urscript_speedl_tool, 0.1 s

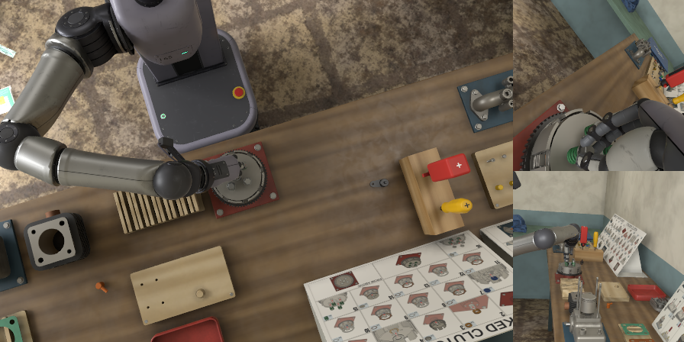R -67 1007 117, -1 100 -1, 95 2 32, 5, tips 13 30 105, 20 46 105, 5 49 106, -8 34 50. Base. Camera 1122, 0 99 11, 100 0 0

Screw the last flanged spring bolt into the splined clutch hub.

speedl(in_tool([0.000, 0.000, 0.000, 0.01, 0.02, 1.78]), a=5)
rq_move(255)
set_thumb([0.000, 0.000, 0.000])
set_index([0.000, 0.000, 0.000])
set_middle([0.000, 0.000, 0.000])
set_ring([0.000, 0.010, -0.015])
set_base([0.000, 0.000, 0.00])
